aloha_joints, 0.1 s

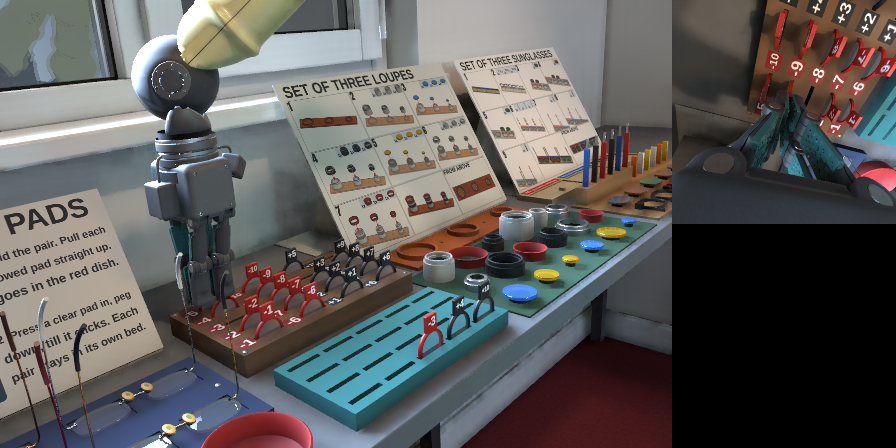R joints 137 -1 35 95 -29 -51 -37, 722 90 39, 0 0 -100, -99 10 0, 3. Torso joints 405. Camera 198 463 294, 63 -72 -30, -77 -64 -8
[2.397, -0.024, 0.617, 1.665, -0.507, -0.892, -0.640, 0.02, 0.405]

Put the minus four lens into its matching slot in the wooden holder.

[2.395, -0.024, 0.616, 1.664, -0.507, -0.892, -0.640, 0.16, 0.405]
